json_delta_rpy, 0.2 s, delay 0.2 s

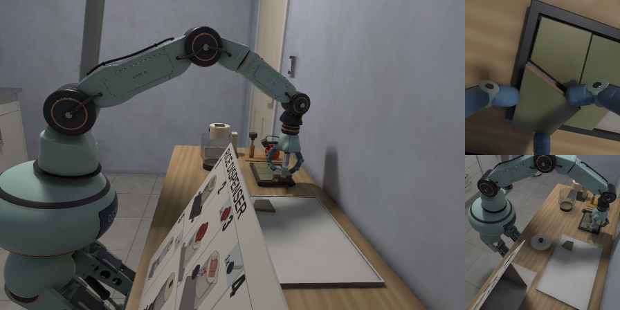R 583 160 38, -4 3 -100, 20 98 3, 52, tips 0 -33 136, 30 16 134, -30 16 135. Base. Camera 322 -802 419, 8 95 -32, 100 -6 7

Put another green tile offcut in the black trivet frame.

{"arm": {"grip": 0.26}}
